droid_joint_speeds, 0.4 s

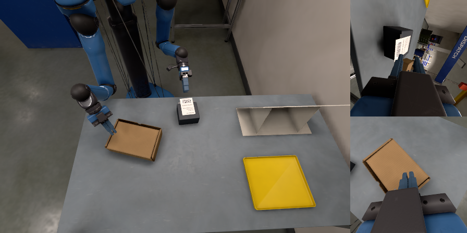R joints 27 13 134 26 -109 -25, 515 -330 165, 66 14 -74, 25 -97 5, 5. L joints -3 -23 144 22 -56 70, 455 127 131, 86 -35 -38, 35 -14 93, 30. Torso joints 569. Base. Camera 914 -224 894, -39 24 -89, 50 87 2

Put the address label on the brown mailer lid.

[0.00, 0.00, 0.01, 0.00, 0.00, 0.00, 0.92, 0.01, -0.12, -0.09, 0.15, 0.34, -0.17, 0.68, 0.000, 0.000, 0.000, 0.000]
